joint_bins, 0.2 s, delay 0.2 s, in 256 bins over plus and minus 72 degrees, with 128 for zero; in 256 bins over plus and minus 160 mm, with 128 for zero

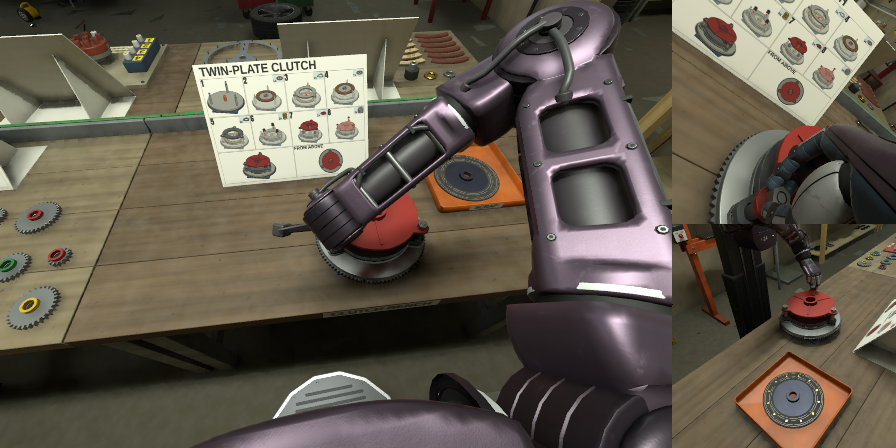R joints 107 23 -127 133 50 -81 134, 416 -60 976, -1 1 -100, 96 -27 -1, 9, tips 13 28 103, 20 48 105, 5 52 105, -8 36 47, -18 35 43. Torso joints 718. Base. Head -10 55. Camera 123 -15 1428, 56 -10 -82, -17 -98 0

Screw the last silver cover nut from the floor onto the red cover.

129 126 126 127 131 129 132 0 128 128 128 128 128 128 128 128 128 128 128 128 128 128 128 129 128 128 128 128 128
